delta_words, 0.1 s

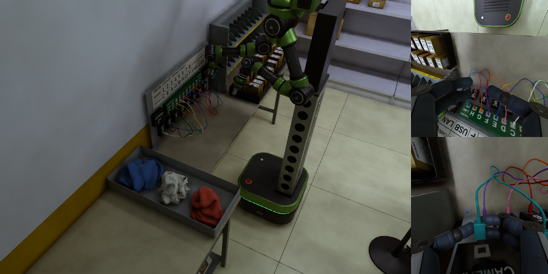R 63 1307 2086, -5 100 -5, -48 -7 -88, 11, tips 0 -14 129, 12 14 130, -12 14 130. L 204 1188 1752, -6 88 46, -52 36 -77, 22, tips 0 20 130, 12 -19 130, -12 -19 131. Base. Camera 1490, 1 67 74, 100 -1 0

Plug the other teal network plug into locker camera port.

R left 1 away 1 tipaway 0 close 11t500514492i500488494m500489494 L right 0 tipaway 0 open 1t500500500i500500500m500500500 B500500500
